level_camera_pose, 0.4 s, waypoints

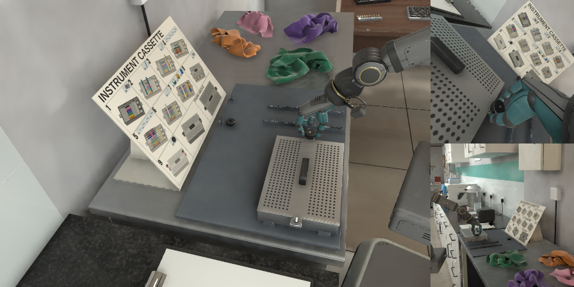R 177 581 658, 0 100 0, -96 0 30, 14, tips 11 20 105, 14 55 106, 6 38 59. Base. Camera 642, -7 67 74, 99 11 0
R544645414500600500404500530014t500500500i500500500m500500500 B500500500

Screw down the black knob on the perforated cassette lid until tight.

R544645414500600500405500530019t495497500i505504500
